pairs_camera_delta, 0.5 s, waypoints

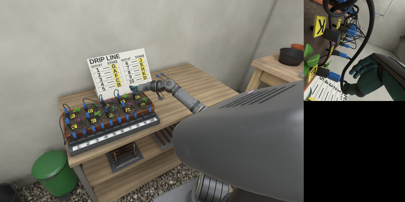R -104 -79 950, -65 -14 75, -76 16 -63, 23, tips 13 21 104, 18 56 106, 3 56 106. Base. Camera 1544, 0 -78 -63

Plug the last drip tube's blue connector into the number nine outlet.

position x=+39 y=-20 z=-64 rotation rx=+0.0 ry=+0.0 rz=+0.1 grip=-1 thumb thumb_x=-1 thumb_y=+1 thumb_z=+1 index index_x=+0 index_y=+0 index_z=+0 middle middle_x=+0 middle_y=+0 middle_z=+0 | base forward=+0 left=+0 turn_left=+0.0
